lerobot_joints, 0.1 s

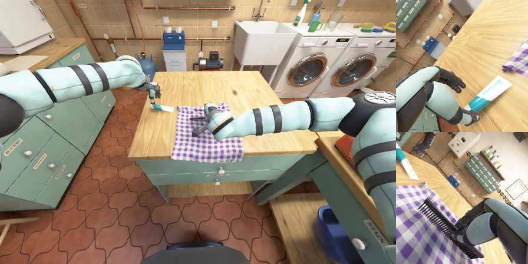R joints 100 50 -92 109 45 -84 127, 629 -70 857, 43 2 -90, 90 5 43, 0, tips 13 32 104, 17 44 106, 4 45 105. L joints 106 49 -91 68 95 -56 57, 729 156 876, 1 0 -100, -99 15 -1, 47, tips 12 -9 104, 18 -69 105, 4 -69 106. Torso joints 142. Base. Head -3 34. Camera 220 -5 1246, 64 -4 -76, -5 -100 1
{"right_j1.pos": 100.2, "right_j2.pos": 49.9, "right_j3.pos": -92.3, "right_j4.pos": 109.5, "right_j5.pos": 44.6, "right_j6.pos": -83.9, "right_j7.pos": 126.9, "right_grip.pos": 0, "right_thumb_x.pos": 12.6, "right_thumb_y.pos": 32.2, "right_thumb_z.pos": 104.0, "right_index_x.pos": 16.7, "right_index_y.pos": 44.2, "right_index_z.pos": 105.7, "right_middle_x.pos": 3.9, "right_middle_y.pos": 45.2, "right_middle_z.pos": 104.8, "left_j1.pos": 106.1, "left_j2.pos": 49.3, "left_j3.pos": -91.4, "left_j4.pos": 68.1, "left_j5.pos": 94.7, "left_j6.pos": -56.4, "left_j7.pos": 57.0, "left_grip.pos": 58, "left_thumb_x.pos": 12.3, "left_thumb_y.pos": -9.5, "left_thumb_z.pos": 104.5, "left_index_x.pos": 17.9, "left_index_y.pos": -69.2, "left_index_z.pos": 105.4, "left_middle_x.pos": 3.7, "left_middle_y.pos": -69.0, "left_middle_z.pos": 105.6, "t1.pos": 142.5, "forward.pos": 0.0, "left.pos": 0.0, "turn_left.pos": 0.0, "pan.pos": -3.0, "tilt.pos": 34.4}

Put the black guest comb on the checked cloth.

{"right_j1.pos": 100.7, "right_j2.pos": 50.3, "right_j3.pos": -91.9, "right_j4.pos": 110.1, "right_j5.pos": 45.5, "right_j6.pos": -84.5, "right_j7.pos": 126.8, "right_grip.pos": 0, "right_thumb_x.pos": 14.5, "right_thumb_y.pos": 47.5, "right_thumb_z.pos": 97.8, "right_index_x.pos": 16.3, "right_index_y.pos": 32.7, "right_index_z.pos": 100.5, "right_middle_x.pos": 4.2, "right_middle_y.pos": 40.4, "right_middle_z.pos": 103.0, "left_j1.pos": 106.1, "left_j2.pos": 49.3, "left_j3.pos": -91.4, "left_j4.pos": 68.1, "left_j5.pos": 94.7, "left_j6.pos": -56.4, "left_j7.pos": 57.0, "left_grip.pos": 59, "left_thumb_x.pos": 12.3, "left_thumb_y.pos": -9.2, "left_thumb_z.pos": 104.5, "left_index_x.pos": 17.8, "left_index_y.pos": -68.5, "left_index_z.pos": 105.4, "left_middle_x.pos": 3.7, "left_middle_y.pos": -68.4, "left_middle_z.pos": 105.6, "t1.pos": 142.5, "forward.pos": 0.1, "left.pos": 0.1, "turn_left.pos": 0.0, "pan.pos": -3.0, "tilt.pos": 34.5}
